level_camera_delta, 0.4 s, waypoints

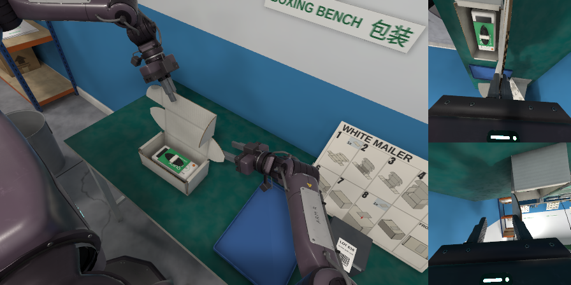R 102 577 502, -66 38 64, -71 -4 -71, 52. L -88 465 612, 45 82 -36, 57 4 82, 2. Base. Camera 732, 7 74 67, 100 -9 0

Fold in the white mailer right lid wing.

R450500490504500504501 L501499500501500500501 B500500500
